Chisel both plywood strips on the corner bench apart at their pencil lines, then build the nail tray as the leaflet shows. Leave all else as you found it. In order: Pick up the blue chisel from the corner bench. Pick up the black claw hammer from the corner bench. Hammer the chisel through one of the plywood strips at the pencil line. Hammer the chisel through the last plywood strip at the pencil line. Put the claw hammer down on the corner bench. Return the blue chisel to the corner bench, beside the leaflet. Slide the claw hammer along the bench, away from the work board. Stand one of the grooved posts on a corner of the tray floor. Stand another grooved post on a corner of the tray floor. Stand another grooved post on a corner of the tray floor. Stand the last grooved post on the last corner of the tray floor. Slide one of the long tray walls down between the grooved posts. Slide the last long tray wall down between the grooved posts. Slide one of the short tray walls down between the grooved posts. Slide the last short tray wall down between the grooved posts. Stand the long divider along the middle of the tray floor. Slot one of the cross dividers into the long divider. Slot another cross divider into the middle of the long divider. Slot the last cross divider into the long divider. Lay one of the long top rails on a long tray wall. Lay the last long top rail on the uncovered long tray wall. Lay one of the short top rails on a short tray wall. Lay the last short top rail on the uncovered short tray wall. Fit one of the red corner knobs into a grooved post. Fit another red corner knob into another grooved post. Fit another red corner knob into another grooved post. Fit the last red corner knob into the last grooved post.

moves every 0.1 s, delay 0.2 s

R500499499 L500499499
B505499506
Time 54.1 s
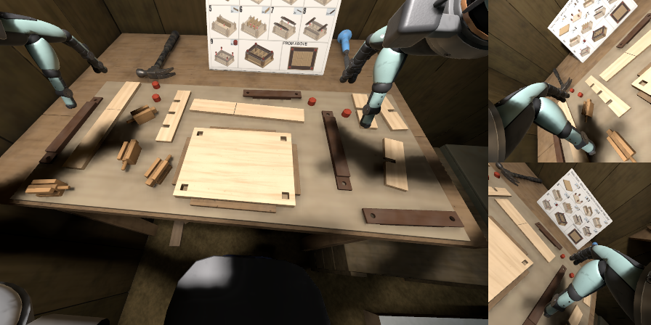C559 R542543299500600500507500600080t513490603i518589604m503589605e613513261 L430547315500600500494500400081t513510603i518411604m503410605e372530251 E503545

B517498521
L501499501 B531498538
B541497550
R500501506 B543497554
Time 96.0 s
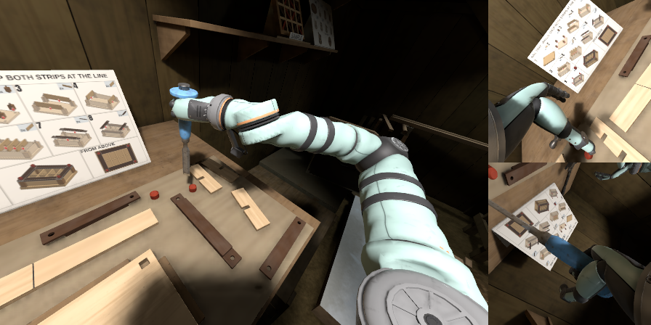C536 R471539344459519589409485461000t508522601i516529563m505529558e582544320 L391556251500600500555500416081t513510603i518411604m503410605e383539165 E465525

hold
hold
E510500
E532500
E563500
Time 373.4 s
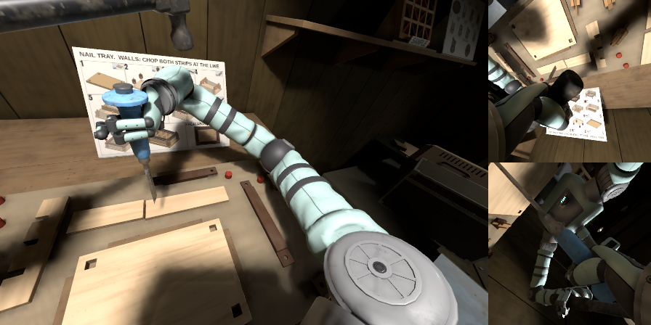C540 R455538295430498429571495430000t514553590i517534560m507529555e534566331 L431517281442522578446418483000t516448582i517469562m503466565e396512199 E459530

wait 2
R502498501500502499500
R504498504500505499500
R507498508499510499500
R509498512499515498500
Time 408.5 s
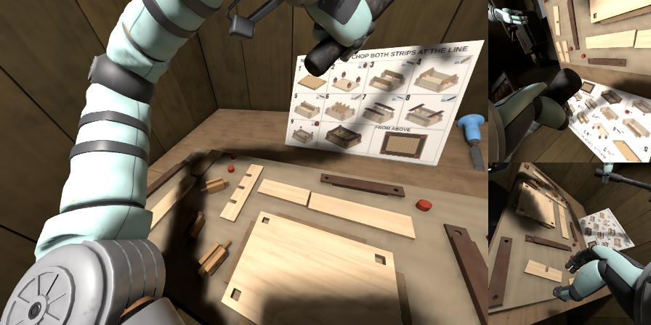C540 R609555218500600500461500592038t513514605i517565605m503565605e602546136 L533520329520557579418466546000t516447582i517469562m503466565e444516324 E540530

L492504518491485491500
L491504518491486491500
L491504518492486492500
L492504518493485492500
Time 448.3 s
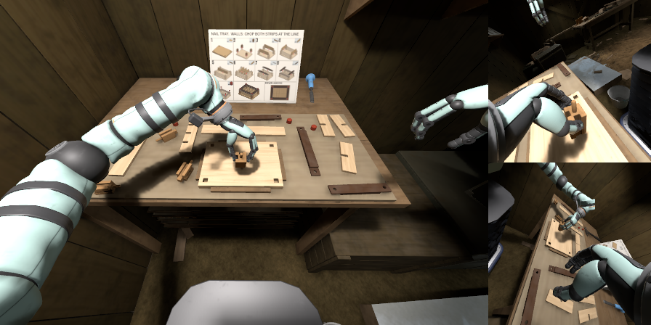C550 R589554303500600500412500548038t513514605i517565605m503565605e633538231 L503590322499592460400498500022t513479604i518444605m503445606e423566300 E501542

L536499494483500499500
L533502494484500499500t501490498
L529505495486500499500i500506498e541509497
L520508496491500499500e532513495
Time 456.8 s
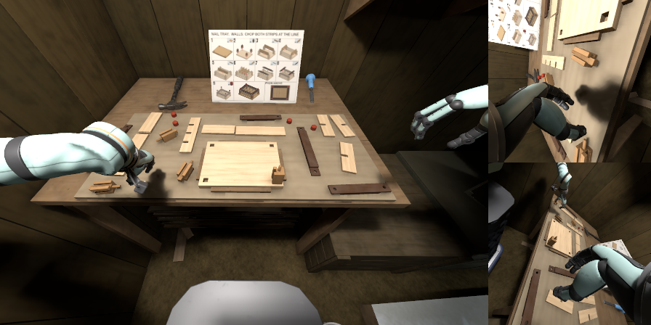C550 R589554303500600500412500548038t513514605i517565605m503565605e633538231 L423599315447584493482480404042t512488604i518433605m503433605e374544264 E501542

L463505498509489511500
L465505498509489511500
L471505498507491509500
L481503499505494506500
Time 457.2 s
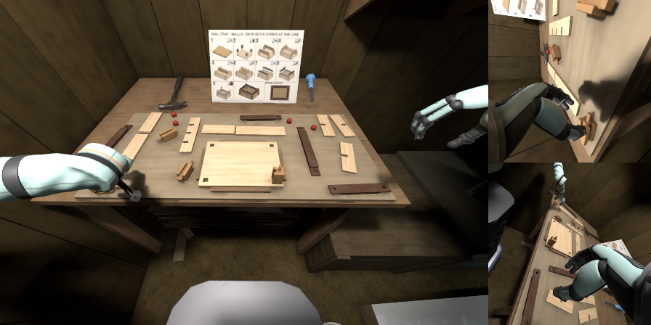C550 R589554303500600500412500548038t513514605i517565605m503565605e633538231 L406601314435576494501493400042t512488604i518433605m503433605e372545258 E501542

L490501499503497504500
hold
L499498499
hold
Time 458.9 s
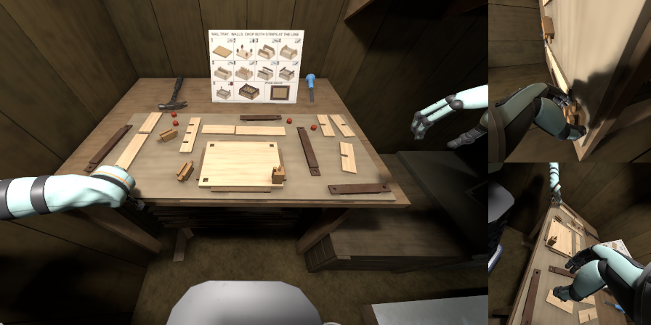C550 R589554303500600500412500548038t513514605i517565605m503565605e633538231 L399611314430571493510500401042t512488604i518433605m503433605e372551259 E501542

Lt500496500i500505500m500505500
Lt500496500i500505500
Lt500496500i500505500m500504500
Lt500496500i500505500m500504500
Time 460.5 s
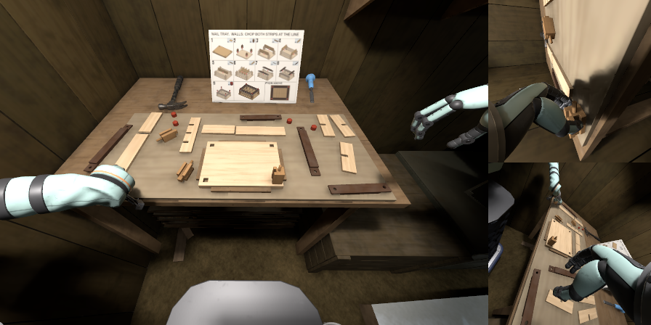C550 R589554303500600500412500548038t513514605i517565605m503565605e633538231 L399608314430571493510500401022t512478604i518444605m504443605e372549259 E501542

L525473508501501491500
L536479512501501487500
L544485514501501484500
L547488515501501483500
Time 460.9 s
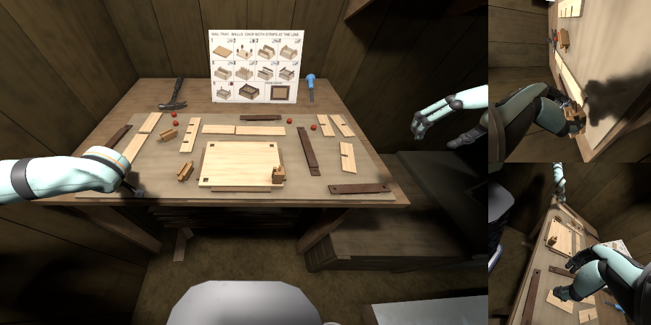C550 R589554303500600500412500548038t513514605i517565605m503565605e633538231 L412598318442581495509500400022t512478604i518444605m504443605e374546263 E501542

L547488516501501482500
L547488515501501482500
L547488515501501482500
L547489515501501482500
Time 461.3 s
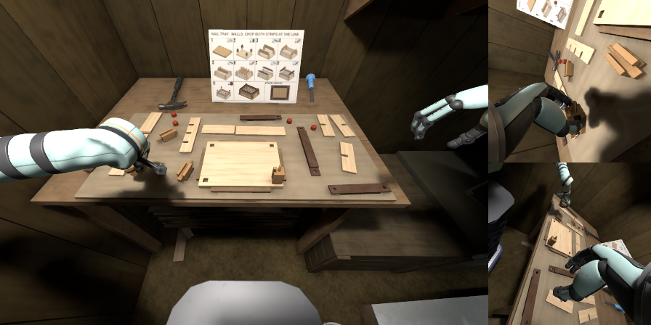C550 R589554303500600500412500548038t513514605i517565605m503565605e633538231 L434594325465594496507498400022t512478604i518444605m504443605e381548274 E501542

L547489516501502481500
L546490516501502481500
L547493516502501482500
L547495516502501482500
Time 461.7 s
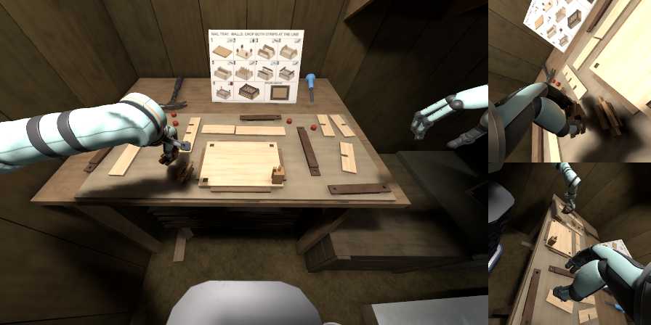C550 R589554303500600500412500548038t513514605i517565605m503565605e633538231 L453590331488599496505497400022t512478604i518444605m504443605e389551283 E501542

L547497516502501481500
L547499516502501481500
L547500516502501481500
L547500516502501481500
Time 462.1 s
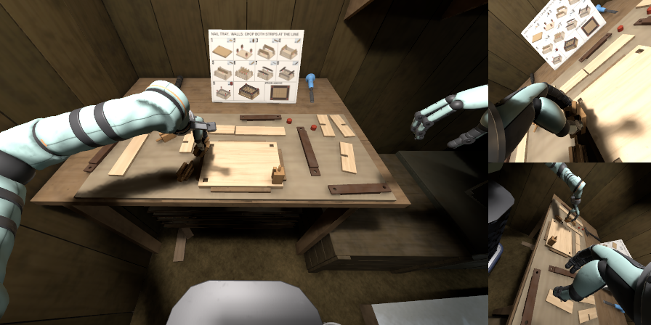C550 R589554303500600500412500548038t513514605i517565605m503565605e633538231 L476589339515599497503497400022t512478604i518444605m504443605e400557291 E501542

L546500516502501481500
L546500516502501481500
L547501516502501481500
L547501516502501481500
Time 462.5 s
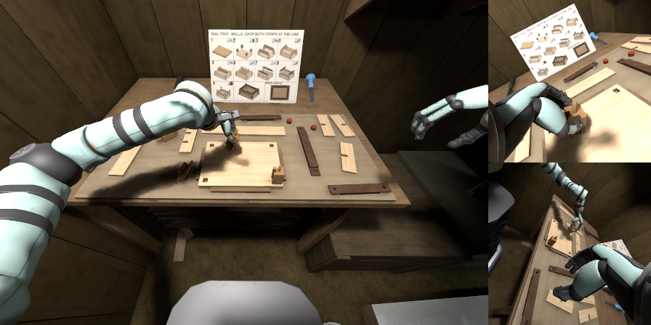C550 R589554303500600500412500548038t513514605i517565605m503565605e633538231 L498589346542591498500497400022t512478604i518444605m504443605e412566296 E501542

L545502515502501482500
L542504514502500483500
L533508512502500486500
L520512507502500490500
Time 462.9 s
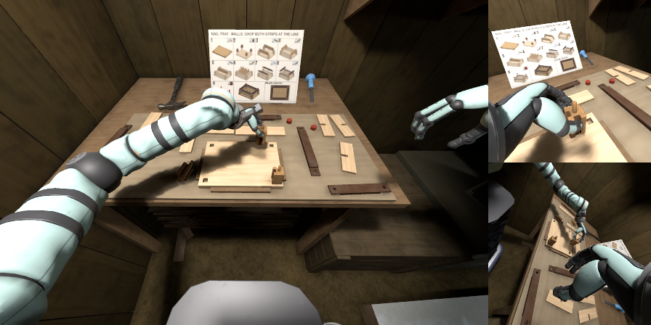C550 R589554303500600500412500548038t513514605i517565605m503565605e633538231 L519590353564577497498498400022t512478604i518444605m504443605e426575297 E501542

L509512503
L502509501501500498500
L499505499
hold
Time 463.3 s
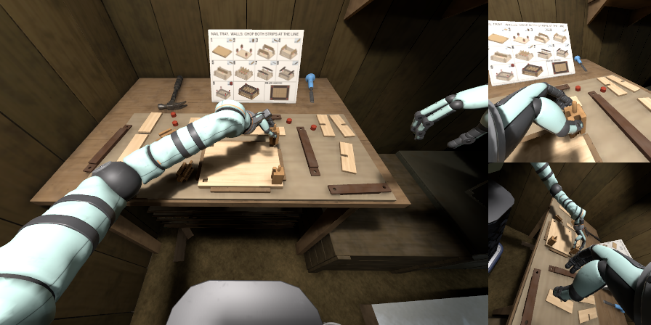C550 R589554303500600500412500548038t513514605i517565605m503565605e633538231 L525595355571571498497499400022t512478604i518444605m504443605e430580296 E501542

hold
hold
L499499500500499501500
L498500501501499502500
L498500501501499503500
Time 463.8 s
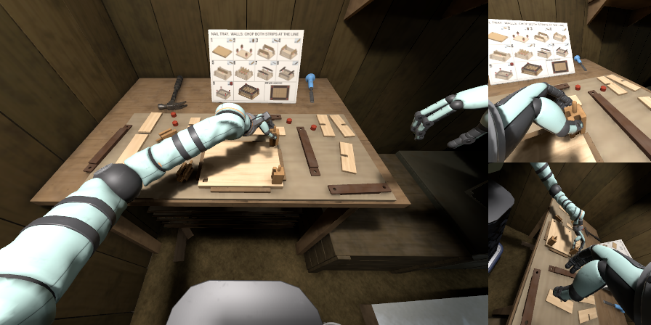C550 R589554303500600500412500548038t513514605i517565605m503565605e633538231 L525595355570571498498500400022t512478604i518444605m504443605e430581296 E501542

L498499501501499503500
L498500500500499503500
L498502499
L499503499
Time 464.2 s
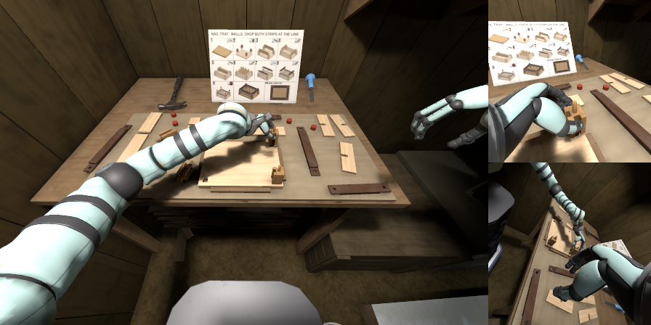C550 R589554303500600500412500548038t513514605i517565605m503565605e633538231 L525596356567574500499501400022t512478604i518444605m504443605e431580297 E501542

L499503499
L499503499
L499504499
L499504499
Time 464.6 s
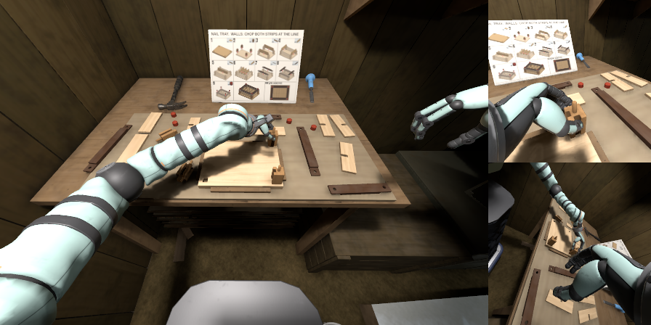C550 R589554303500600500412500548038t513514605i517565605m503565605e633538231 L525598356567575500499500400022t512478604i518444605m504443605e431581296 E501542

L499504499
L499503499
hold
L499501499
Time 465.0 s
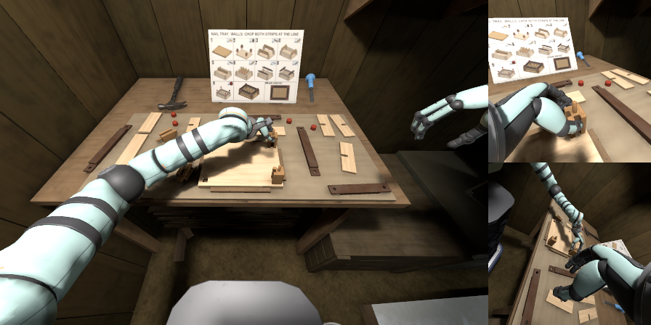C550 R589554303500600500412500548038t513514605i517565605m503565605e633538231 L525600356567575500500501400022t513478604i518444605m504444605e432582296 E501542

hold
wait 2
L499498499
hold
hold
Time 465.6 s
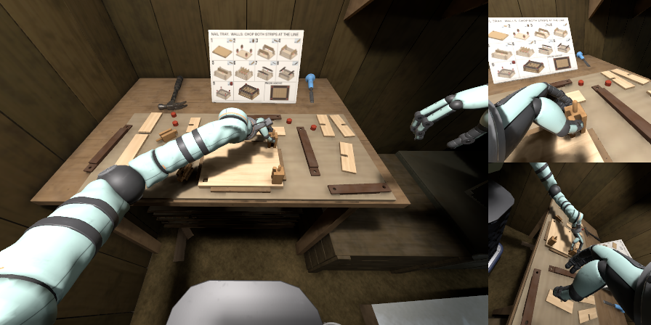C550 R589554303500600500412500548038t513514605i517565605m503565605e633538231 L525600356566575500500500400022t513478604i518444605m504444605e432582296 E501542

L499499499
L499498499
hold
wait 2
Lt500494499i500505499m500502500
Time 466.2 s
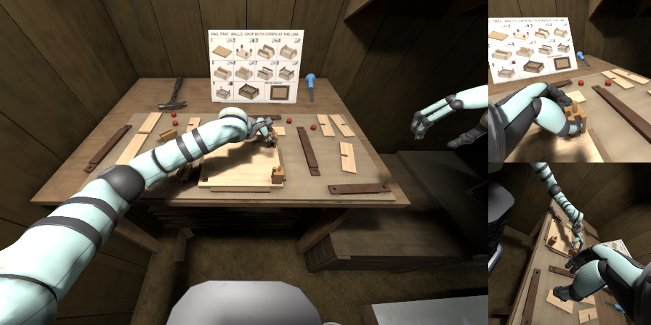C550 R589554303500600500412500548038t513514605i517565605m503565605e633538231 L525600356566575500500500400022t513478604i518444605m504444605e432582296 E501542

Lt500498500i500502500m500501500
Lt500501500i500499500m500499500
Lt500501500i500499500m500499500
Lt500502500i500498500m500498500
Lt500502500i500497500m500497500
Lt500506500i500492500m500493500
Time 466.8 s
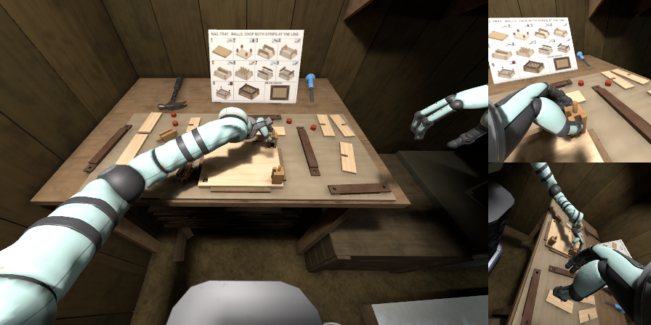C550 R589554303500600500412500548038t513514605i517565605m503565605e633538231 L525600356566575500500500400026t513481604i518442606m504442605e432582296 E501542

Lt500510500i500490500m500491500
Lt500508500m500492500
hold
hold
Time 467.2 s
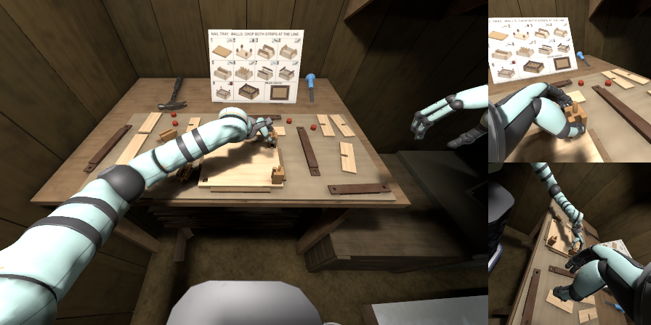C550 R589554303500600500412500548038t513514605i517565605m503565605e633538231 L525600356566575500500500400043t512489604i518433606m504433605e432582296 E501542

hold
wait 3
L499495498
L498489498
L497479499
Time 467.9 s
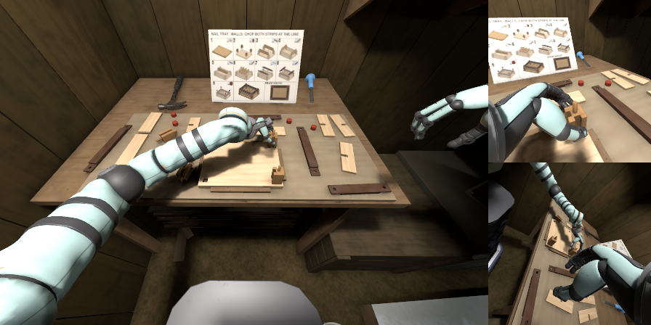C550 R589554303500600500412500548038t513514605i517565605m503565605e633538231 L525600356567575500499500400046t512490604i518432606m504431605e432582296 E501542

L492472500500499500500
L481474501500496500500
L469481502500493500500
L458491503500491500500
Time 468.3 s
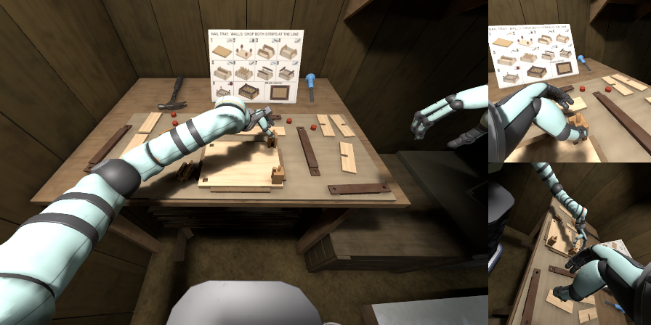C550 R589554303500600500412500548038t513514605i517565605m503565605e633538231 L521590357566575502502500400046t512490604i518432606m504431605e428577297 E501542

L451501504500490500500
L448505505500490500500
L448506505500489500500
L449506504500489500500e468502484
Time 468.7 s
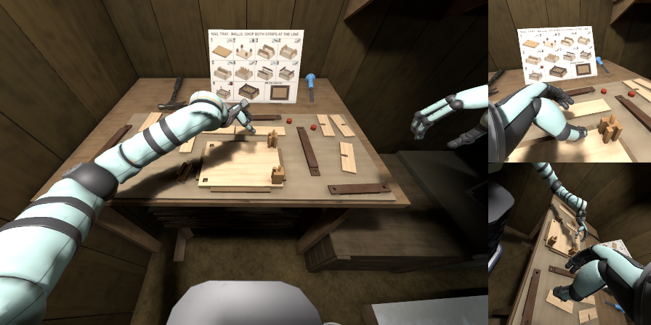C550 R589554303500600500412500548038t513514605i517565605m503565605e633538231 L501589359566575512517501401046t512490604i518432606m504431605e415579293 E501542

L449507504500489500500e469501483
L448507505500489500500e472501482
L448507504500489500500
L448507504500489500500
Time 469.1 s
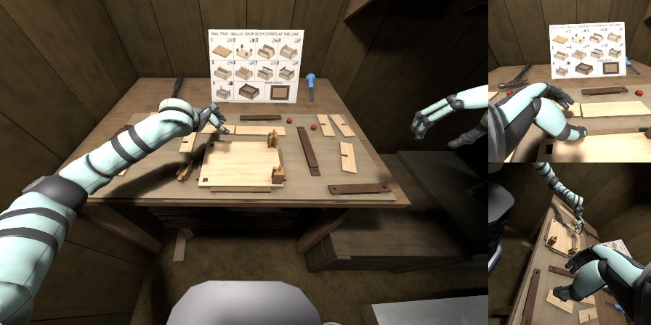C550 R589554303500600500412500548038t513514605i517565605m503565605e633539231 L478593362563574523533501406046t512490604i518432606m504431605e401579285 E501542

L449507505500489500500
L449506505500489500500
L449507504500489500500
L449507504500489500500
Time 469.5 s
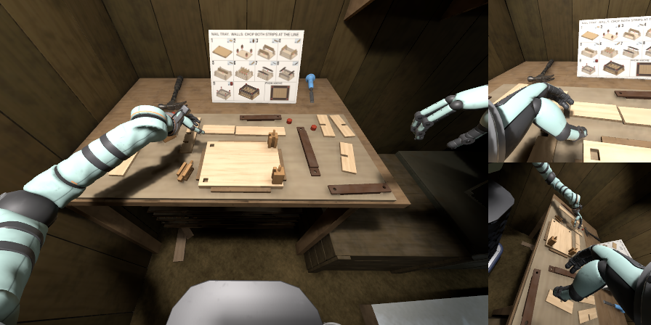C550 R589554303500600500412500548038t513514605i517565605m503565605e633539231 L456596365559574533549500413046t512490604i518432606m504431605e391580277 E501542

L450507505500489500500e484494485
L452508505500489500500
L456508504500491500500
L468506502500493501500
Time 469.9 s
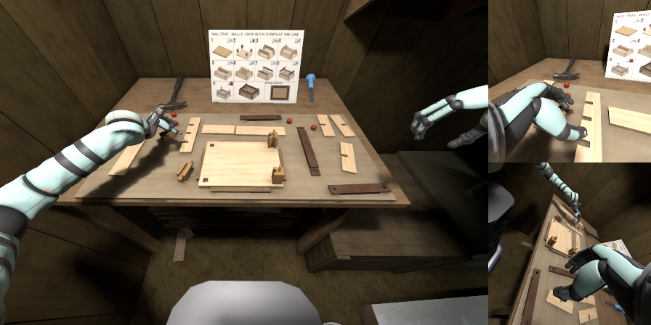C550 R589554303500600500412500548038t513514605i517565605m503565605e633538231 L431601368552574543563500423046t512490604i518432606m504431605e384578270 E501542

L482504501500495501500
L491501500
hold
hold
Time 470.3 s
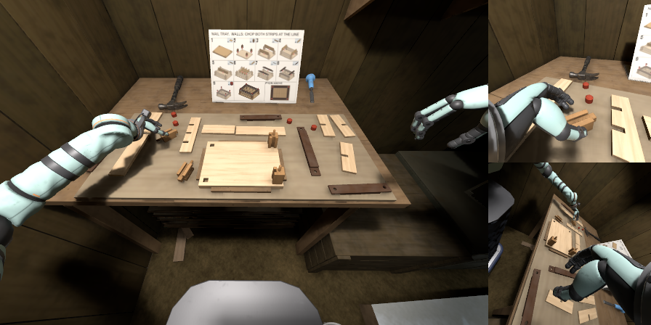C550 R589554303500600500412500548038t513514605i517565605m503565605e633538231 L424603369549574545568500426046t512490604i518432606m504431605e382578267 E501542

hold
hold
L501508499
L502517499
L501518499500500499500
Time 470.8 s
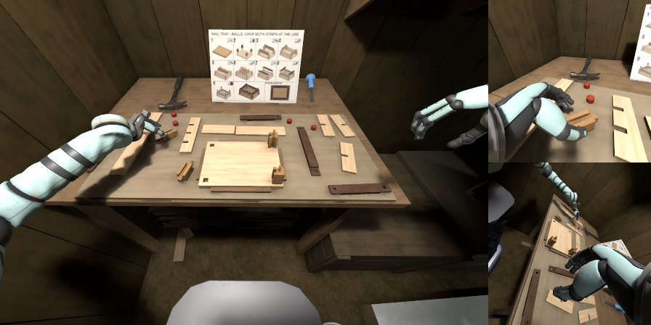C550 R589554303500600500412500548038t513514605i517565605m503565605e633538231 L424604369549574545568500426046t512490604i518432606m504431605e382579267 E501542

L500513499
L500506499
hold
hold
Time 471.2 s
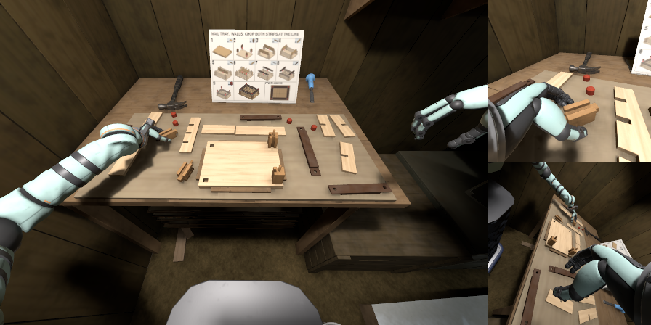C550 R589554303500600500412500548038t513514605i517565605m503565605e633538231 L425610369550574545568500426046t512490604i518432606m504431605e383582266 E501542

L500499499t500494500i500505500m500505500
hold
Li500506500m500505500
Lt500496500i500506500m500505500
Lt500496500i500506500m500505500
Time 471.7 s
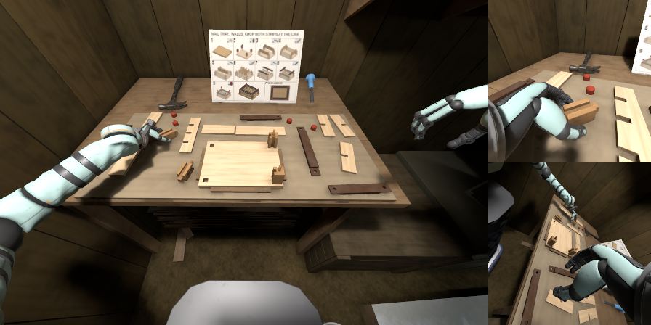C550 R589554303500600500412500548038t513514605i517565605m503565605e633538231 L425610369550574545568500426038t513486604i518436606m504435605e383582266 E501542

Lt500496500i500507500m500505500
Lt500496500i500507500m500505500
Lt500496500i500507500m500505500
Lt500501500i500503499m500505500
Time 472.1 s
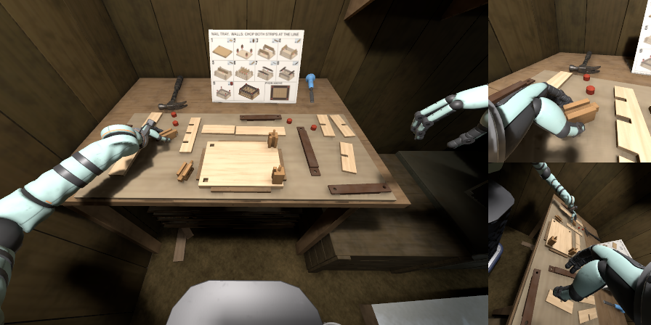C550 R589554303500600500412500548038t513514605i517565605m503565605e633538231 L425610369550574545568500426028t513482604i518443606m504440605e383582266 E501542

Lt500497500i500503499m500501500
Lt501492498i499505498m500501499
Lt501487497i499506498m500502499
Li499507498
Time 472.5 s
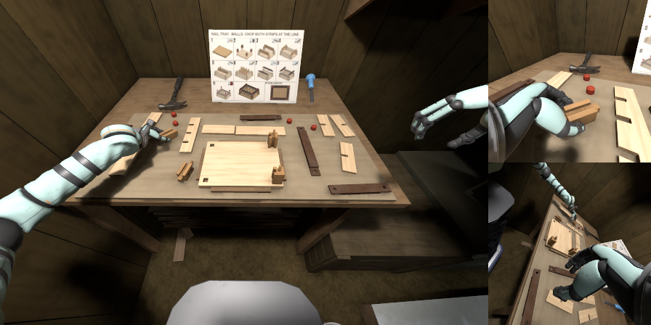C550 R589554303500600500412500548038t513514605i517565605m503565605e633538231 L425610369550574545568500426026t513483605i518447605m504442606e383582266 E501542

Lt500492499i500505499
Lt500493499
hold
hold
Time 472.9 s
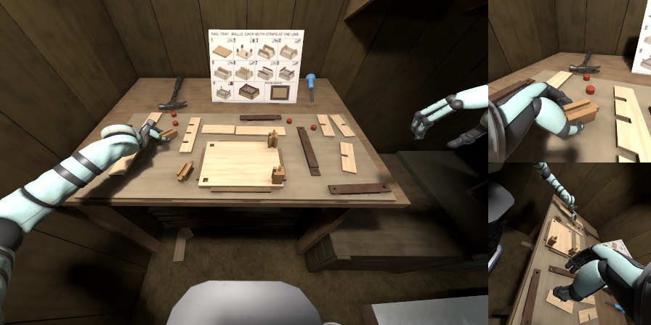C550 R589554303500600500412500548038t513514605i517565605m503565605e633538231 L425610369550574545568500426024t513481605i518447605m504442605e383582266 E501542

L500492499
L500484499500500501500
L502476496499501503500
L506472492498503505500
